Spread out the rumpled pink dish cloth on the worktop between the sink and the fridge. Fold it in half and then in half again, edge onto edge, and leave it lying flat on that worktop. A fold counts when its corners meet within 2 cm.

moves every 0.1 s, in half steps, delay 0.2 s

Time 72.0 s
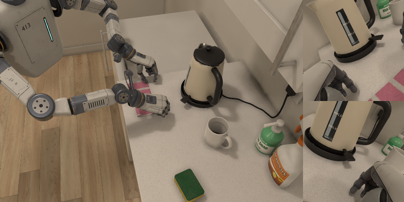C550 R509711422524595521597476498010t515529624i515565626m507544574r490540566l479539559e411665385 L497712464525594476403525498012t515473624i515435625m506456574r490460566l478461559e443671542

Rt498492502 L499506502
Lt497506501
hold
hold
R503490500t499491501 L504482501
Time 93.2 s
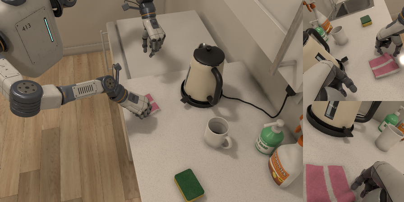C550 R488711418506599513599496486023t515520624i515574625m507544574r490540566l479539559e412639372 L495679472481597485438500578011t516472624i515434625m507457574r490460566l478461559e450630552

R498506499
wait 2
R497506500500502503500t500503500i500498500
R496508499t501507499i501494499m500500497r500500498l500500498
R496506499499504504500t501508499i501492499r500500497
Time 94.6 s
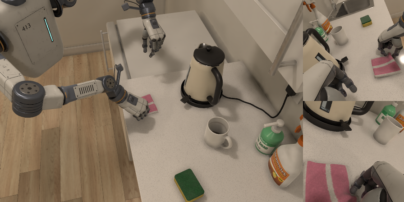C550 R486713418504599513598499478007t516531623i516563624m507544567r490540560l479540554e412640373 L495679472481597485438500578011t516472624i515434625m507457574r490460566l478461559e450630552

Ri500497500r500501498l500501498
Rt500502500i500498500m500501498r500501498
Rm500501500r500502499
Rt500499500i500501501m500500502r500501501l500500501
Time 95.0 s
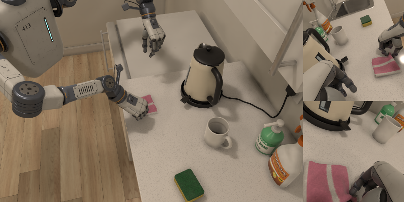C550 R486713417504599513597499478002t516535623i516559624m507544564r490541557l478541552e412640373 L495679472481597485438500578011t516472624i515434625m507457574r490460566l478461559e450630552

Rt499498501i499502501
Rt499494501i499506501m500499503r499500503
Rt499488501i499513501m499499505r500500504l501497503
Rt500484501i499517502m499500504r500499503l500499504
Rt500485501i499516502m500498505r500497504
Rt500488500i499513501m500499504r500498504l500500502
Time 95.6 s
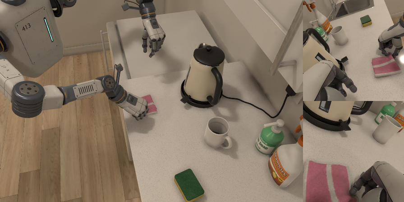C550 R486713418504599513597499478011t515528624i516565624m506543568r490542560l479539554e412640373 L495679472481597485438500578011t516472624i515434625m507457574r490460566l478461559e450630552

Rt500494500i500511500r500500504l501500502
Rt500499500m500501503r500500502
Ri500506500r500501502l500500502
Rt500502500m500501501r500500501l500500502
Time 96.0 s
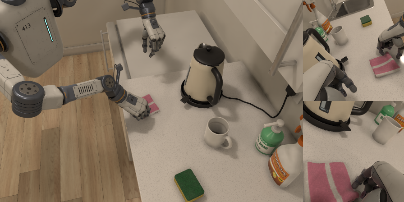C550 R486712418505599513597499478031t515514624i515579625m506542573r490540565l479539557e412640373 L495679472481597485438500578011t516472624i515434625m507457574r490460566l478461559e450630552

Rt500502500i499501500
hold
R500502500t500503500i499499501
R500482500i500498501
R501462498499498502500
R508462496494490501500t500499500i500497500
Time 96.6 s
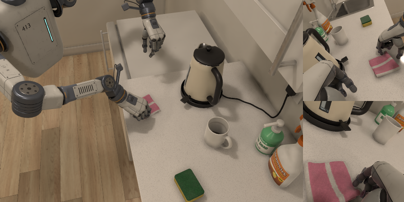C550 R486712418504599513597499478031t515516624i514581626m506543574r490540566l478539559e412639373 L495679472481597485438500578011t516472624i515434625m507457574r490460566l478461559e450630552

R514478495488480499500t500499500
R518490496484472498500i500498499
R519496495484468498500
R519498495484468498500
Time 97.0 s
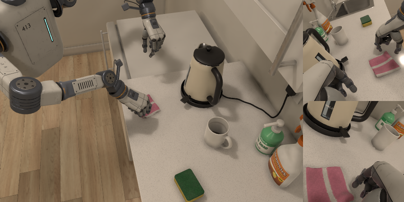C550 R488706417503600508599498488029t515516624i515578626m506543574r490540566l478539559e414634373 L495679472481597485438500578011t516472624i515434625m507457574r490460566l478461559e450630552

R519498495482470497500
R519498495482470497500
R520498493482468497500
R520498493482468497500
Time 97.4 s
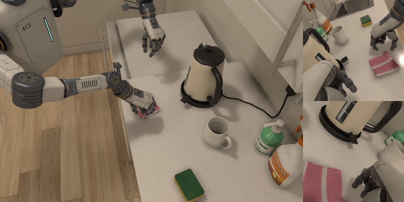C550 R492705415504600495599496512029t515516624i515577625m506543574r490540566l478539559e416632376 L495679472481597485438500578011t516472624i515434625m507457574r490460566l478461559e450630552

R519500495484468498500
R519500495483468499500
R516500495484472498500
R511498496490482497500
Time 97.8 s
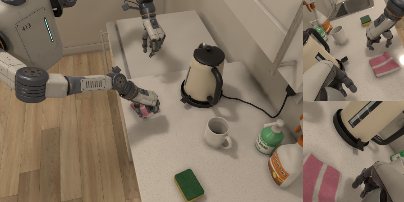C550 R497705413508598484593498537029t515516624i515577625m506543574r490540566l478539559e418630379 L495679472481597485438500578011t516472624i515434625m507457574r490460566l478461559e450630552

hold
hold
hold
R510516507489492494500
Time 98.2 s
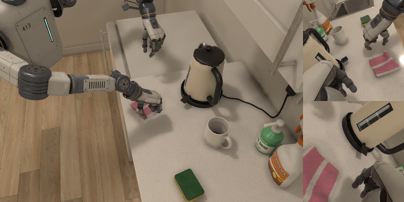C550 R499705412511597479588500547029t515516624i515577625m506543574r490540566l478539559e419630380 L495679472481597485438500578011t516472624i515434625m507457574r490460566l478461559e450630552

R518530516482482491500
R513536515486484492500
R507532508492492494500
R501522506
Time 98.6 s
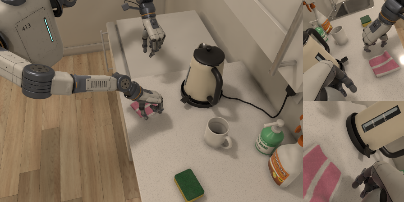C550 R501709414517594472584500554029t515516624i515577625m506543574r490540566l478539559e421633383 L495679472481597485438500578011t516472624i515434625m507457574r490460566l478461559e450630552

R497514508
R494506511
R492504511
R490504513
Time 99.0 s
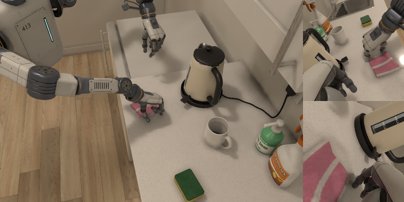C550 R502713416520593470583500555029t513516624i515577625m506543574r490540566l478539559e422635384 L495679472481597485438500578011t516472624i515434625m507457574r490460566l478461559e450630552

R490504513t503501500i501500501
R489504514
R490504513
R489504514t503500500i501499500
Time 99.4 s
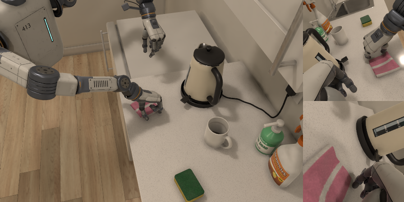C550 R500713418520593470583500555029t514516624i514578625m506543574r490540566l478539559e421635384 L495679472481597485438500578011t516472624i515434625m507457574r490460566l478461559e450630552

R489504514
hold
hold
hold
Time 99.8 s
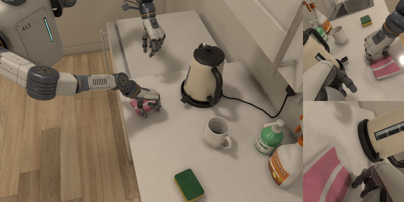C550 R498713421520593470583500555029t515516624i515577626m506543574r490540566l478539559e421635384 L495679472481597485438500578011t516472624i515434625m507457574r490460566l478461559e450630552

R501490496t501511500i500489500
R504476491t501504500i501496500r500500499
R504464495t500508499i501491499m500500497r500500497l501500498
R497464508503502502500t500509499i501491498
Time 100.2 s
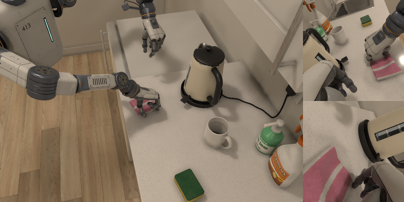C550 R498711420520593470583500556022t516521624i515572626m506543574r490540566l478539559e421633384 L495679472481597485438500578011t516472624i515434625m507457574r490460566l478461559e450630552

R489476522505504504500t499502500i499495500m500500501r500500501l500500501
R485490533506506505500t499501501
R482498539509506504500t499499500i499501500m500500502r500500502l500500501
R481498541509506504500t500506499i501494499m500500498r500501498l500500498
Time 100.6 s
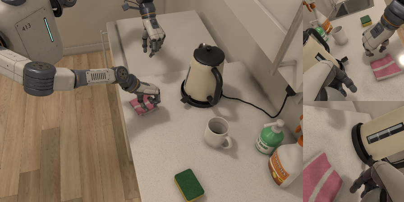C550 R497705423518594472584500554012t516527624i516565625m506543573r490540565l479539559e421630384 L495679472481597485438500578011t516472624i515434625m507457574r490460566l478461559e450630552

R480500540508506506500t500501500i500501500m500501500r499500500l501500500
R482500539508506506500i500502501m500500501r500500501l500500501
R481500541508506506500
R482498537506506505500t500497500i500503500
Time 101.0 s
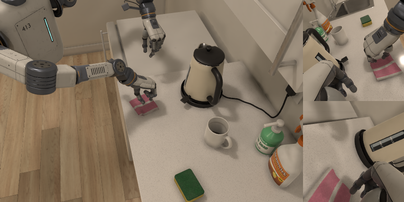C550 R493705432513597478587500550010t515529624i516564625m506544573r490540565l479539559e422630386 L495679472481597485438500578011t516472624i515434625m507457574r490460566l478461559e450630552

R489498522506504502500
R497500508t500498500
R500502500500500500500
hold
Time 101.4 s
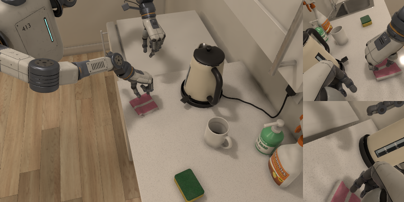C550 R490705438510598482589500546014t515526624i516568625m506543574r490540566l478539560e423631387 L495679472481597485438500578011t516472624i515434625m507457574r490460566l478461559e450630552

hold
hold
R500512500
R499522502
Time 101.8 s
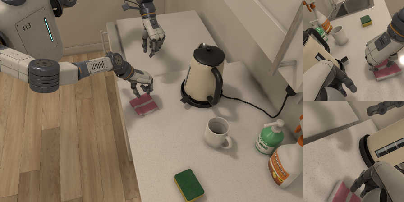C550 R490705438510598482589500547015t515525624i516568625m506543574r490540566l478539560e423631387 L495679472481597485438500578011t516472624i515434625m507457574r490460566l478461559e450630552

R499528502
R499524502
R498514503
R497504508
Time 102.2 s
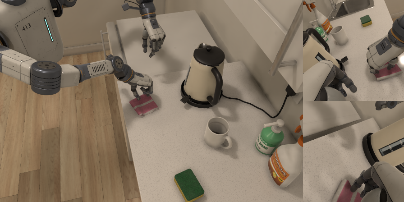C550 R489710439510598482589500547015t515525624i516568625m506543574r490540566l478539560e423634388 L495679472481597485438500578011t516472624i515434625m507457574r490460566l478461559e450630552

R496500509
R496500509
R496500509e498510499
R494500508e500516500
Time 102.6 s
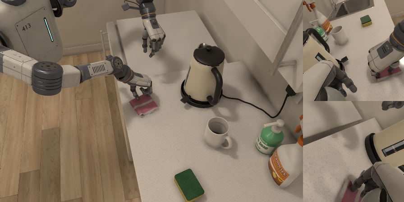C550 R489711440510598482589500546015t515525624i516568625m506543574r490540566l478539560e424635388 L495679472481597485438500578011t516472624i515434625m507457574r490460566l478461559e450630552

R496500505e498508499
Re500504500
hold
hold
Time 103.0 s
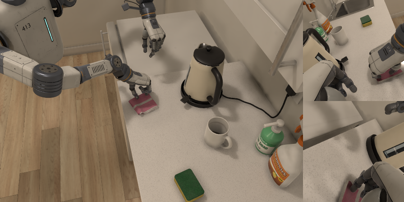C550 R488710441510598482588500547015t515525624i516568625m506543574r490540566l478539560e423637388 L495679472481597485438500578011t516472624i515434625m507457574r490460566l478461559e450630552

R500500500
hold
R498502503500502500500
R496502505500506500500
R495502506500506500500
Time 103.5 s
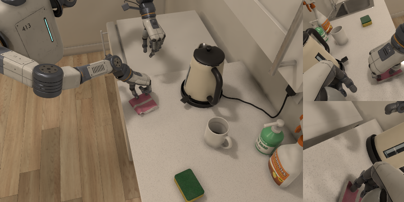C550 R488711442510598482589500546015t515525624i516568625m506543574r490540566l478539560e423637388 L495679472481597485438500578011t516472624i515434625m507457574r490460566l478461559e450631552

R495502506500506500500e499514502
R497500508500504500500e499518502
R496500505499504502500e499516502
R498496503
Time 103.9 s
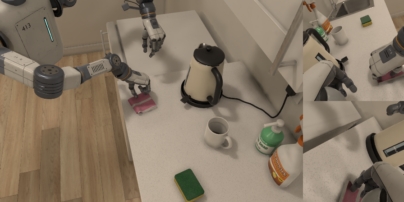C550 R487711443509598481591500542015t515525624i516568625m506543574r490540566l478539560e423639389 L495679472481597485438500578011t516472624i515434625m507457574r490460566l478461559e450630552

R499490502
R500476500
R499466502
R499462504
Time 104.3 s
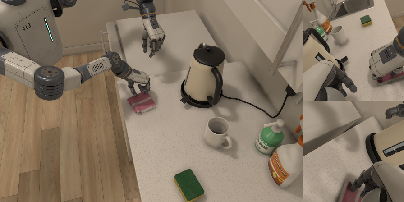C550 R486708443508598481591500541015t515525624i516568625m506543574r490540566l478539560e423639388 L495679472481597485438500578011t516472624i515434625m507457574r490460566l478461559e450630552

R499464504
R499478502
hold
R500500500
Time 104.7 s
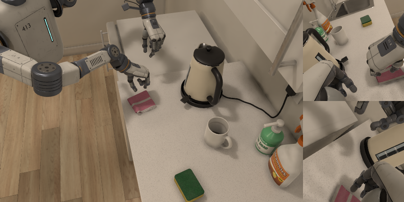C550 R486701444508598481591500541015t515525624i516568625m506543574r490540566l478539560e423635388 L495679472481597485438500578011t516472624i515434625m507457574r490460566l478461559e450630552

hold
R501504498
R502518494501496498500
R503532487500490500500
R503536487500492500500
R502530494500494500500
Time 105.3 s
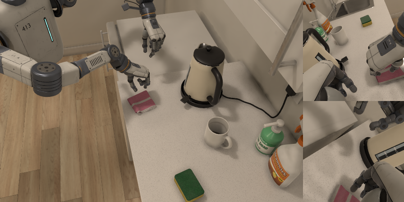C550 R486704443509598481590500543015t515525624i516568625m506543574r490540566l478539560e423637387 L495679472481597485438500578011t516472624i515434625m507457574r490460566l478461559e450630552

R498524499
R499514502
R498508506
R497502508
